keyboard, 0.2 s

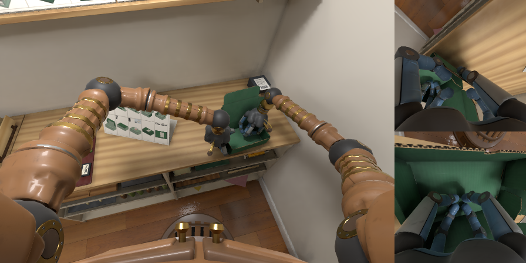R 297 898 566, -29 94 -18, -87 -18 46, 17, tips 0 -18 179, 18 0 178, 0 19 178, -18 1 178. L 105 824 464, 6 98 21, -92 14 -38, 16, tips 0 1 179, 35 -2 133, 0 -34 132, -35 -1 132. Base. Head 1 57. Camera 923, 0 84 54, 100 0 0

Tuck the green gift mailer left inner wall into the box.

R> z9 ring 0 -2 0 L> a22 r14 s11 i2 q5 l9 x10 index 0 2 -1 ring 1 1 0
